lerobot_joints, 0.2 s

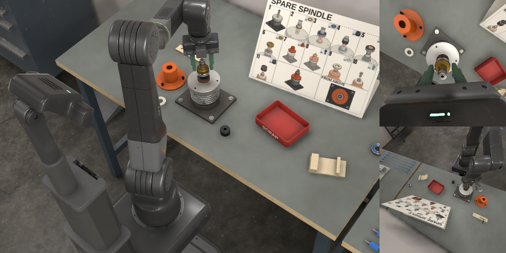R joints -26 19 90 0 71 165, 465 127 175, -1 0 -100, 65 -76 0, 45. Torso joints 421. Base. Camera -405 -671 1349, 43 45 -78, 64 -77 -9
{"j1.pos": -26.3, "j2.pos": 19.4, "j3.pos": 89.6, "j4.pos": 0.0, "j5.pos": 71.3, "j6.pos": 165.5, "grip.pos": 41, "t1.pos": 421.0, "forward.pos": 0.0, "left.pos": 0.0, "turn_left.pos": 0.0}

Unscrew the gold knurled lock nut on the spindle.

{"j1.pos": -26.5, "j2.pos": 19.4, "j3.pos": 89.7, "j4.pos": 0.0, "j5.pos": 71.3, "j6.pos": 165.6, "grip.pos": 4, "t1.pos": 421.0, "forward.pos": 0.0, "left.pos": 0.0, "turn_left.pos": 0.0}
